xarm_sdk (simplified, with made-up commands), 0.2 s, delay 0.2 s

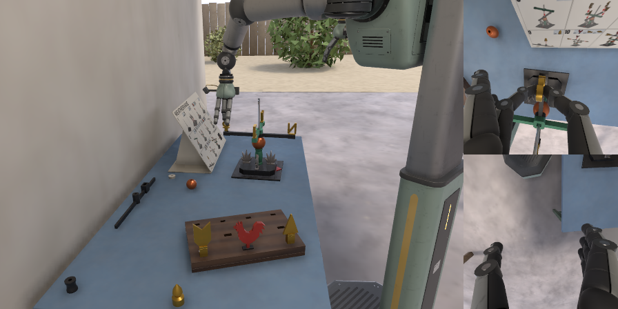R 460 -372 433, 0 0 -100, 76 65 0, 126, tips 0 -75 145, 23 74 147, 0 74 147, -23 74 147. L 641 159 223, -7 10 -99, 60 -79 -12, 4, tips 0 11 145, 23 -89 140, 0 -11 146, -23 -83 144. Base. Camera -440 1050 609, 71 -60 -36, -65 -76 -2
right.set_servo_cartesian([459.7, -372.4, 433.2, -179.9, 0.0, 130.2])
right.set_gripper_position(850)
right.move_thumb(0.0, -75.3, 145.1)
right.move_index(23.0, 73.6, 146.7)
right.move_middle(0.0, 73.7, 146.7)
right.move_ring(-23.0, 73.7, 146.7)
left.set_servo_cartesian([640.7, 159.0, 222.8, -173.2, -0.3, 37.4])
left.set_gripper_position(25)
left.move_thumb(0.0, 10.9, 144.5)
left.move_index(23.0, -88.6, 140.3)
left.move_middle(0.0, -10.6, 146.4)
left.move_ring(-23.0, -83.2, 143.6)
base.move(0.0, 0.0, 0.0)

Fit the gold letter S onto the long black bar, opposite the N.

right.set_servo_cartesian([459.6, -372.2, 433.3, -179.9, 0.1, 130.2])
left.set_servo_cartesian([642.0, 157.9, 221.8, -174.2, 0.7, 37.4])
left.set_gripper_position(0)
left.move_thumb(0.0, -5.5, 136.9)
left.move_index(23.0, -88.8, 140.4)
left.move_middle(0.0, 14.4, 132.9)
left.move_ring(-23.0, -88.4, 139.7)
base.move(0.1, -0.1, 0.0)
